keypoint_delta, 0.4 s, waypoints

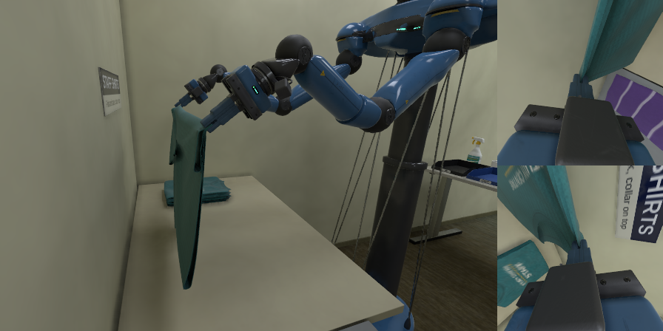R -295 57 1109, -74 62 -27, -58 -79 -21, 4. L -75 59 505, -74 62 -26, 58 79 21, 3. Base. Camera 571, 1 27 96, 100 -3 0

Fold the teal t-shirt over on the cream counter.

R546533516497498500502505502 L544535517499496499505504501 B500500500
